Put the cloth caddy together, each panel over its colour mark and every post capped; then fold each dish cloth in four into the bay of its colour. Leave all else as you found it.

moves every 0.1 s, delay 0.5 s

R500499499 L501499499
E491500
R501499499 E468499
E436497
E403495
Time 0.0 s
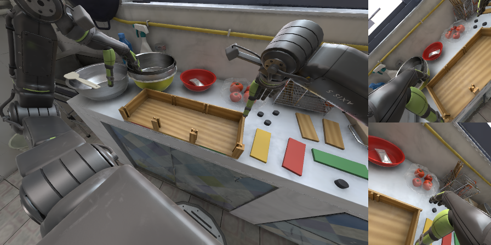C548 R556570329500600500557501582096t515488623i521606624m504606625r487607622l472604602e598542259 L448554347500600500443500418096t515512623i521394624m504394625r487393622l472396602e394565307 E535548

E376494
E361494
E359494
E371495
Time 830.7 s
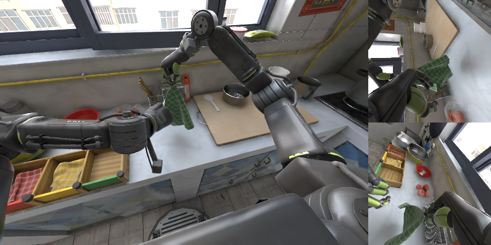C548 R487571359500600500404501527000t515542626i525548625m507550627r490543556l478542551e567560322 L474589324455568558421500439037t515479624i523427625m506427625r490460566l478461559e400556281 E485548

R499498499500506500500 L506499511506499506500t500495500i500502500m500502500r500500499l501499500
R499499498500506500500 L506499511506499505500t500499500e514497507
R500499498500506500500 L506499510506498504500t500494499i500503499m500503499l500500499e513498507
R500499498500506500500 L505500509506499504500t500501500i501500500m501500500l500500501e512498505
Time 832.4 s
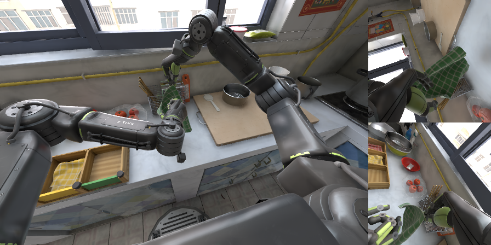C548 R487571359500600500414500551000t515542626i525548625m507549626r490543556l478542551e568559322 L482589338440541568425500434033t515478625i524429626m506429626r490460566l478461559e418555290 E485548

R499499498
hold
hold
hold
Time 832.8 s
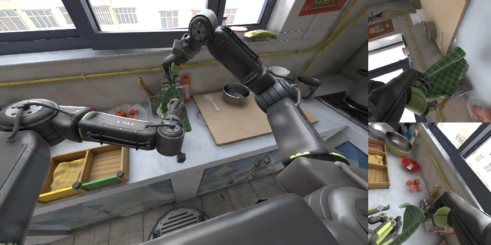C548 R487570359500600500414500551000t515542626i525548625m507549626r490543556l478542551e568559322 L482589338440541568425500434033t515478625i524429626m506429626r490460566l478461559e418555290 E485548

hold
hold
hold
hold
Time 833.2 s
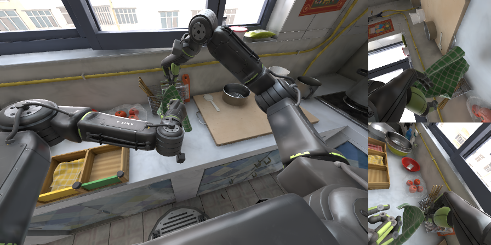C548 R487570359500600500414500550000t515542626i525548625m507549626r490543556l478542551e568559322 L481589338440541568425500434033t515478625i524429626m506429626r490460566l478461559e418555290 E485548

hold
hold
hold
hold
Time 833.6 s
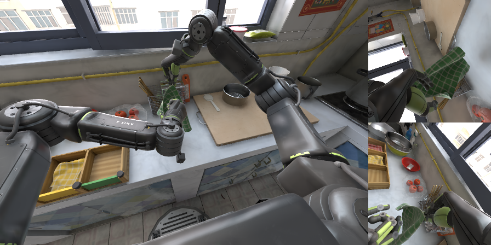C548 R487570359500600500414500550000t515542626i525548625m507549626r490543556l478542551e568559322 L481589338440541568425500434033t515478625i524429626m506429626r490460566l478461559e418555290 E485548

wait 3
L498498502
L497497505
L496496508
L494496511
L493496512
